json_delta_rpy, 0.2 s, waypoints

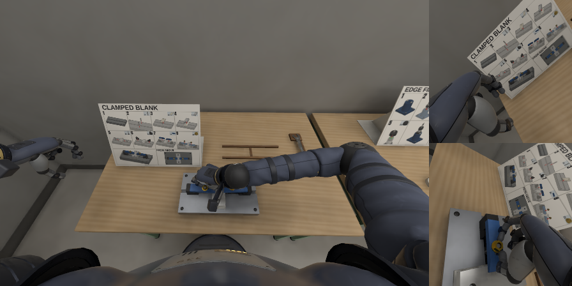R 352 31 80, -1 2 -100, 55 83 1, 4, tips 10 33 107, 24 61 108, 7 44 71, -10 41 64, -22 40 58. L 351 429 272, 0 0 -100, -98 18 0, 49, tips 15 -15 124, 24 -78 125, 6 -79 125, -10 -40 66, -21 -39 60. Base. Camera 124 -1 680, 59 -1 -80, -1 -100 0

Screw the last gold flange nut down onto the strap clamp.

{"right": {"position": {"x": -1.2, "y": 0.6, "z": -0.1}, "grip": 0.11, "thumb": {"thumb_x": -0.5, "thumb_y": -3.3, "thumb_z": -0.1}, "index": {"index_x": 2.2, "index_y": 4.9, "index_z": 0.0}, "middle": {"middle_x": 0.0, "middle_y": 0.0, "middle_z": -0.7}, "ring": {"ring_x": 0.0, "ring_y": 0.0, "ring_z": -0.7}, "little": {"little_x": 0.2, "little_y": 0.0, "little_z": 0.1}}, "left": {"position": {"x": -0.4, "y": 0.2, "z": 0.1}, "rotation": {"roll": -0.1, "pitch": 0.0, "yaw": -0.1}, "thumb": {"thumb_x": 0.1, "thumb_y": -0.1, "thumb_z": 0.0}, "index": {"index_x": -0.1, "index_y": 0.0, "index_z": -0.1}, "middle": {"middle_x": -0.1, "middle_y": 0.2, "middle_z": 0.0}, "ring": {"ring_x": 0.0, "ring_y": -0.1, "ring_z": -0.5}, "little": {"little_x": 0.2, "little_y": 0.2, "little_z": 0.2}}, "base": {"forward": -0.1, "left": 0.0, "turn_left": 0.0}}
